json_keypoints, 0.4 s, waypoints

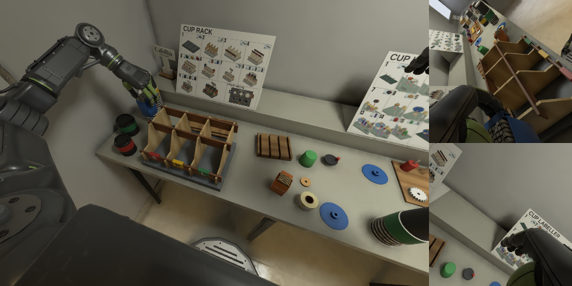R 475 -241 432, 0 0 -100, 100 0 0, 96, tips 15 -12 123, 21 106 124, 4 106 125, -13 107 122, -28 104 102. L 477 441 213, 15 0 -99, -2 100 0, 46, tips 15 -14 124, 24 -75 125, 6 -75 125, -10 -42 56, -22 -41 51. Base. Head 20 52. Camera 93 27 598, 58 21 -79, 34 -94 0
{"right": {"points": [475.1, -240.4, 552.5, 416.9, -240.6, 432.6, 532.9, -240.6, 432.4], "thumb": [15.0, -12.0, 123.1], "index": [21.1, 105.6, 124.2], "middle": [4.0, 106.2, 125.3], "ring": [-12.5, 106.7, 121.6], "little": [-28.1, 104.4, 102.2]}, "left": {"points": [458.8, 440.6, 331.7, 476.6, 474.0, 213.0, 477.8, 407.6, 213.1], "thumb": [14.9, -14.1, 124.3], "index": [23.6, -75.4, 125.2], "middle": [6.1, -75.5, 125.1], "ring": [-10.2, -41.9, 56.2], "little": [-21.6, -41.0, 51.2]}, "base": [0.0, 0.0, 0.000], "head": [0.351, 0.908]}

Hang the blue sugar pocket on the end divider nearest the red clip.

{"right": {"points": [475.2, -240.6, 552.4, 417.0, -240.7, 432.5, 533.0, -240.7, 432.3]}, "left": {"points": [459.1, 437.6, 299.2, 477.1, 464.1, 180.6, 478.1, 412.1, 180.6], "thumb": [16.2, -36.3, 120.4], "index": [22.5, -63.9, 123.1], "middle": [5.8, -64.2, 122.1], "ring": [-9.9, -41.7, 56.5], "little": [-21.1, -40.6, 51.6]}, "base": [0.0, 0.1, 0.000], "head": [0.349, 0.907]}
